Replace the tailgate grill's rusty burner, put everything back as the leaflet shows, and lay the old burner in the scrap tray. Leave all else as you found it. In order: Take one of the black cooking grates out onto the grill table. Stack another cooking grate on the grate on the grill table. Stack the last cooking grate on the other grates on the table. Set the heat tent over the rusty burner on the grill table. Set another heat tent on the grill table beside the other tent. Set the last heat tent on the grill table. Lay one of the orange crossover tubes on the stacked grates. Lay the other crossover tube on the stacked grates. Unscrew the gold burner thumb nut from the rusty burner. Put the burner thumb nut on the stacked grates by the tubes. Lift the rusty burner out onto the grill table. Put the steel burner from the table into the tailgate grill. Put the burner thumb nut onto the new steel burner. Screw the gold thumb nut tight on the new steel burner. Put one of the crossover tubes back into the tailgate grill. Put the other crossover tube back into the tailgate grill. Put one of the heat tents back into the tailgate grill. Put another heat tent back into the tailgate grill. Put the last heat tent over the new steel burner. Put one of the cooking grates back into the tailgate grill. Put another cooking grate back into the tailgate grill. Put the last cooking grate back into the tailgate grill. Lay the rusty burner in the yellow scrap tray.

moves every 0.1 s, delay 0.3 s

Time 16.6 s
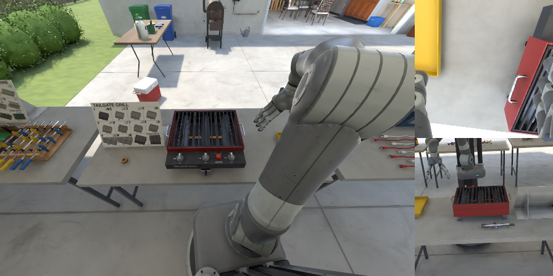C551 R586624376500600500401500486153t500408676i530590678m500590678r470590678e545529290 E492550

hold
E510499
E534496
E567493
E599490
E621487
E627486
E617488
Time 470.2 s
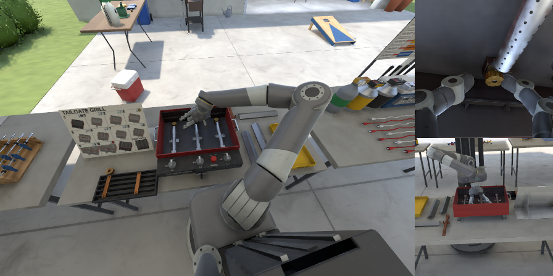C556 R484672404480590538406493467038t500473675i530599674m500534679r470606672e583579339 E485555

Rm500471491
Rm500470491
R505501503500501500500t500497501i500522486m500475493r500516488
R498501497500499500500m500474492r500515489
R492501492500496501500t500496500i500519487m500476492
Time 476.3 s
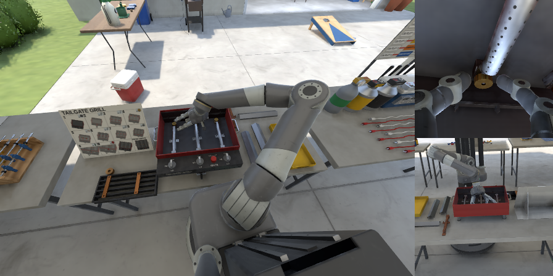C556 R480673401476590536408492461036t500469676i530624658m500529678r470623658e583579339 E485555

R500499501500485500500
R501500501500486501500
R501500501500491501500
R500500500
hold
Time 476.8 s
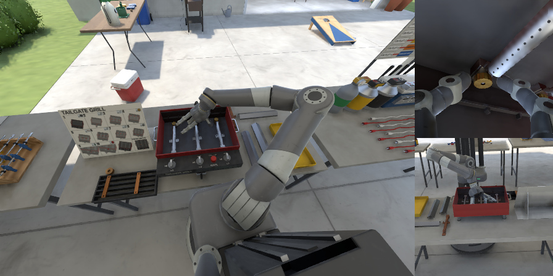C556 R480672402467590528424492435036t500469676i530623659m500529678r470624657e588584337 E485555

Rt500504500i500502498m500496500
Rt500505500m500495500
Rt500505500m500495500
Rt500505500m500495500
Rt500505500m500495500
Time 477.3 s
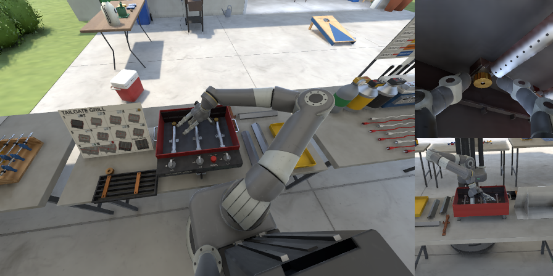C556 R480672402465590526428491432033t500471676i530623659m500527678r470624657e588584337 E485555

Rt500505500m500495500
Rt500499500m500495500
Rt500506498i500502498m500491497r500499501
Rt500520492i500499501m500471487r500494505
Rt500532485i500496504m500456474r500493506
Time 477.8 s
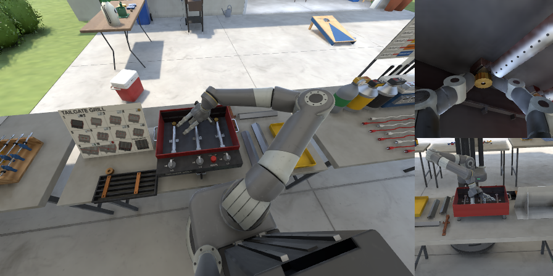C556 R480672402465590526428491432022t500475676i530622659m500520679r470624657e588584337 E485555

Rt500535482i500492506m500452469r500492506
Rt500535482i500491507m500452469r500492506
Ri500492506r500492506
Rt500534483i500492505r500492505
Ri500494504r500492505
R500499499500500500500i500495503r500492505
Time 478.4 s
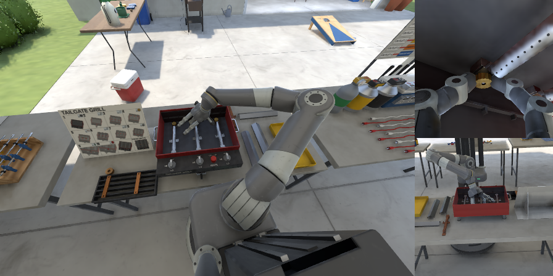C556 R480672402465590526427491432017t500478675i530614666m500519678r470614665e588584337 E485555

R499499499500505500500i500494503r500492505
R499499499500510500500i500496502m500451469r500492505e496495501
R499499499500512500500i500496502r500493503
R499499499500511500500i500495502r500496502
R500499499500507500500
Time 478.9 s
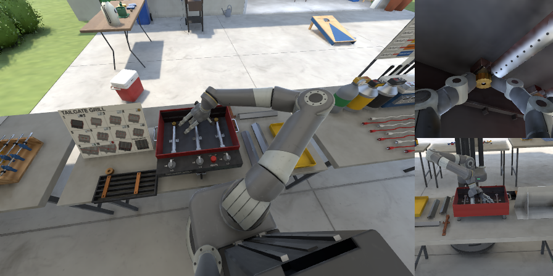C556 R480672402467590528424491436017t500478675i530603672m500518677r470603673e587583337 E485555

Ri500495502m500452469r500497501
Ri500496502r500497501
hold
hold
hold
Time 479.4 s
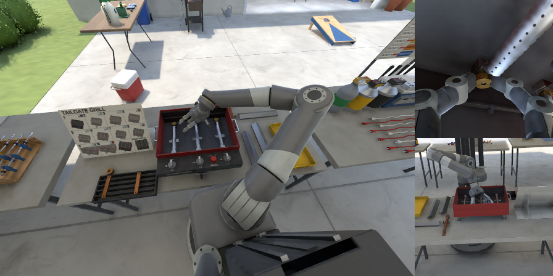C556 R480672402470590532416491446017t500478675i530596676m500518677r470595676e586581338 E485555

R500499499
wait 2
R500499499500506500500
R500499498500511500500
R499499498500513499500
R499499499499512500500
R500499499500508500500e496499502
hold
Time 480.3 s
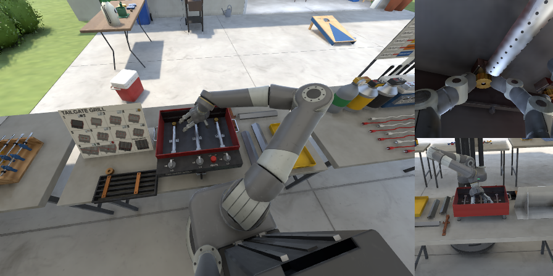C556 R480672401474590535411491455017t500478675i530595677m500518677r470594676e583578338 E485555

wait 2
Rt500518493m500473488
Rt500501500m500499500
Rt500499500m500501500
Rt500497500m500502500
Rt500497499m500503499
Rt500493500i500509496m500507500r500509496
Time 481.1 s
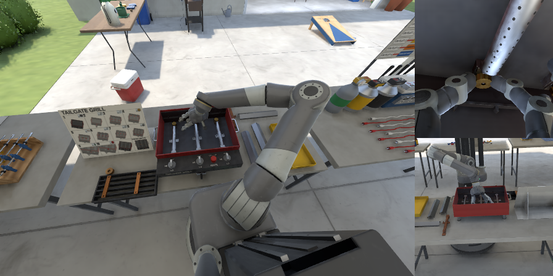C556 R480672401477590537407492463020t500477676i530595677m500520678r470594676e582578339 E485555

Rt500493500i500517491m500508500r500519490
Rt500496500i500523486m500506500r500520489
Ri500519487m500502500r500516490
Rr500510492
R500500500500497500500i500508493r500506495
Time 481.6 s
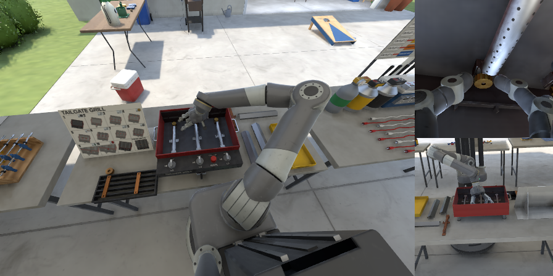C556 R480672401478590537407492464034t500470676i530606671m500527678r470607670e582578339 E485555

R500500500500491500500r500505496
R500500501500488500500
R501499501500487500500r500505496
R501500501499486501500i500501499r500505496
R501500501499486501500
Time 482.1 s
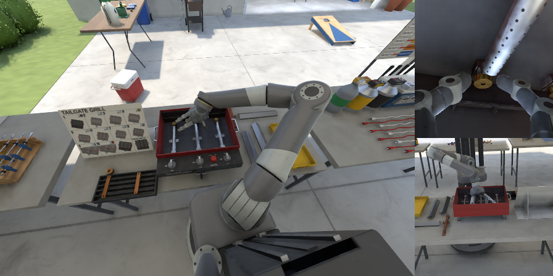C556 R480672401475590535411492456035t500470675i530623658m500528678r470619662e584579338 E485555

R501500501500490500500
hold
R500500500500499500500
hold
Rt500504500m500496500
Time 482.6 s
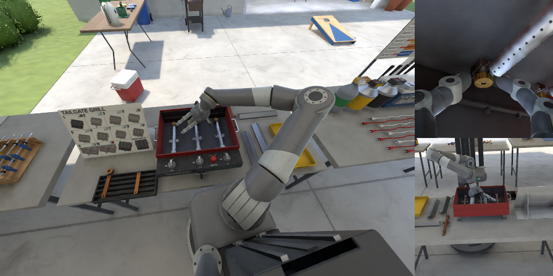C556 R480672402467590528423491437035t500470675i530624657m500528678r470624657e587582337 E485555

hold
Rm500496500
Rt500504500m500496500
Rt500504500m500496500
Rm500496500
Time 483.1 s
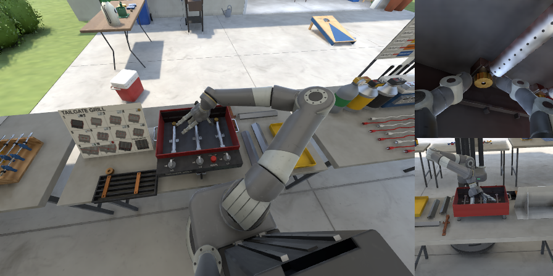C556 R481672402467590528423491437030t500473675i530624657m500525678r470625657e587582337 E485555

Rt500499500m500496500
Rt500505498i500499501m500491497r500499501
Rt500518493i500494505m500472487r500496504
Rt500531486i500493506m500456475r500493506
R500500500t500533484i500492506m500453471r500492507
Rt500533484i500492506m500453471r500490507
Ri500492506r500493505
Ri500492505r500494504
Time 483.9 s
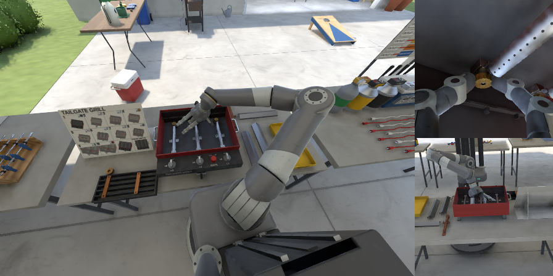C556 R481672402467590528423491437019t500478675i530619661m500519677r470619662e587582337 E485555

Ri500492505r500492505
R499499500500503500500i500492505
R499500499500508500500i500492505r500494504e497497501
R499500499500512500500i500492505r500495503
R499500499500514500500i500493504
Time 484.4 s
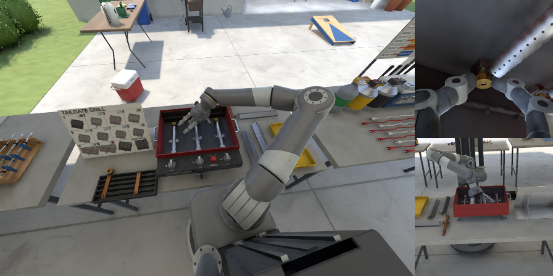C556 R481672402467590528422491438018t500478675i530607670m500519677r470607670e587582337 E485555

R499499499500514500500m500453471r500499500
R499499499500513500500r500499500
R499499499500510500500r500499500
R500499499500505500500i500499500r500497501
Rr500496502
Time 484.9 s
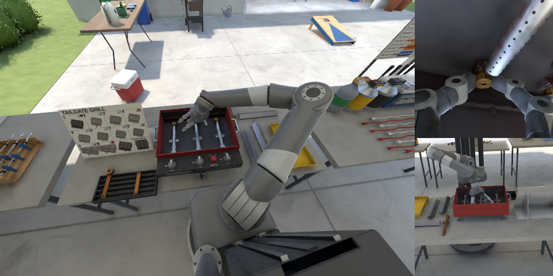C556 R480672401475590535410491458017t500478675i530598675m500519677r470601674e582577338 E485555

hold
Ri500498501r500496502
Rt500517493i500499500m500474488r500499500
Rt500501500i500501500m500499500r500502499
Rt500498500i500501500m500501500
Rt500498500m500502500
R500500500t500497500m500503500
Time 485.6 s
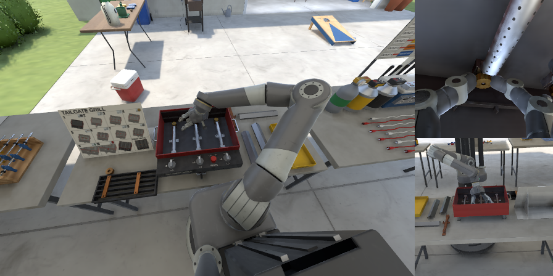C556 R480672401477590536407491463018t500478675i530595676m500519677r470596676e581576338 E485555

Rt500495500i500508496m500506500r500508496
Rt500493500i500515491m500507500r500516490
Rt500496500i500516490r500519487
Ri500515490m500503501r500515490
Ri500514489r500512491
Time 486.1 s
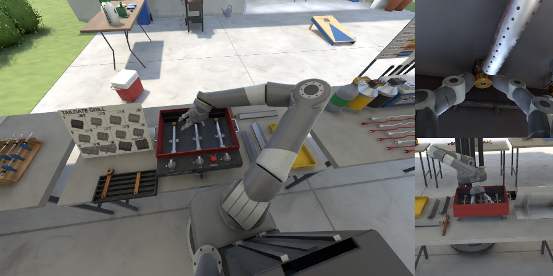C556 R480672401477590537407491464028t500473675i530600674m500524677r470602673e581576338 E485555

R500500500500497500500i500511491r500507494e504505501
R500500500500491500500t500499501i500507494r500504496
R501500501500488500500i500504497
R502500501500487500500
R501500500500486500500
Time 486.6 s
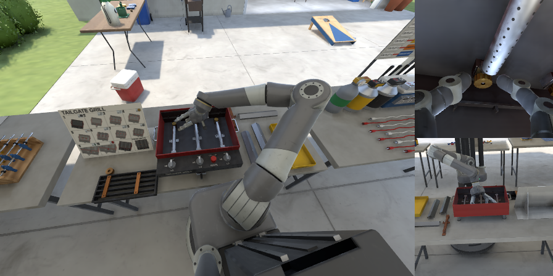C556 R480673401476590536409491460036t500470675i530622659m500529678r470622659e583578338 E485555

R501500500500486500500
R500499501500490501500
R500499501500496501500
hold
hold
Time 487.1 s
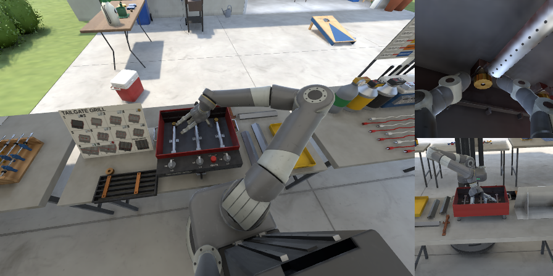C556 R481673401468590529422492438037t500469676i530625657m500529678r470624657e587582337 E485555

Rt500506500m500495500
hold
Rt500506500m500494500
Rt500506500m500494500
Rt500506500m500494500
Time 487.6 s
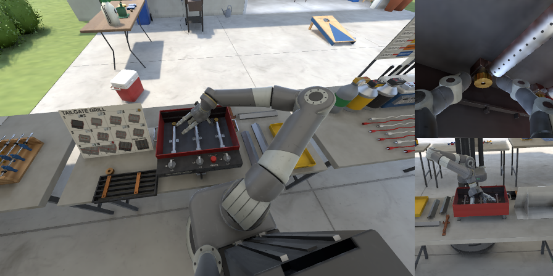C556 R481672402467590528423491437030t500472676i530625657m500525678r470624657e587582337 E485555

Rt500501500m500494500
Rt500507497m500490496r500499501
Rt500520491i500496503m500470486r500496504
Rt500533484i500493506m500455473r500493506
Rt500535482i500492507m500451469r500492506
Ri500492506r500492506
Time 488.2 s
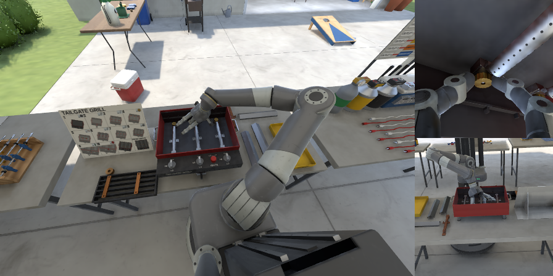C556 R481672401467590528423491437020t500476676i530624658m500520678r470623658e587582337 E485555

R499499500i500492506r500492506
Ri500492506m500451469r500492505
Ri500492505r500492505
Ri500493505r500492505
R499499500500503500500i500497502r500492505
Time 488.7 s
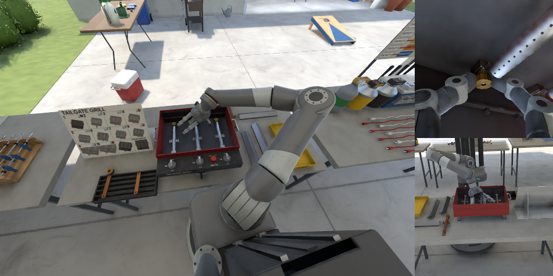C556 R481673401467590528423491437018t500478675i530612667m500519678r470611667e587582337 E485555

R498499500500508500500i500497502r500492505e495496502
R498499500500512499500i500501499r500491504
R498499500500513500500
R498499500501514500500
R498499500500514500500e490494503
